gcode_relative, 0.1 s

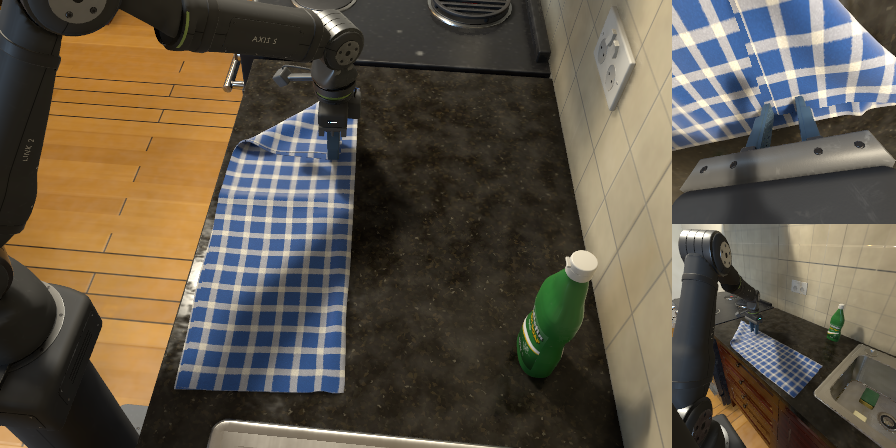R 397 -474 16, 2 0 -100, 100 5 2, 33. Camera -415 -554 790, 63 6 -77, 10 -100 1

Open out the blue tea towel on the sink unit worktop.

G91 G1 X0.0 Y0.0 Z0.0 A0.0 B0.0 C0.0 S22.8
